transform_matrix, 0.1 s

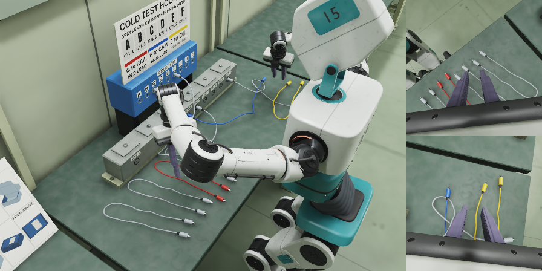R 410 -480 97, 2 -41 -91, -100 -7 1, 34. L 370 347 200, -32 19 -93, 50 86 0, 27. Base. Camera -123 986 1103, 40 -61 -68, -83 -56 1
right matrix: 0.068 -0.997 0.025 0.410 -0.909 -0.072 -0.411 -0.480 0.411 0.006 -0.911 0.097; gripper: 0.034
left matrix: -0.802 0.504 -0.320 0.370 0.467 0.864 0.189 0.347 0.372 0.002 -0.928 0.200; gripper: 0.027
base: 0.000 0.000 0.000

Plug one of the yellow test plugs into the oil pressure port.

right matrix: -0.054 -0.998 -0.023 0.399 -0.908 0.058 -0.415 -0.519 0.416 -0.002 -0.909 0.086
left matrix: -0.802 0.504 -0.320 0.371 0.467 0.864 0.190 0.347 0.372 0.003 -0.928 0.200
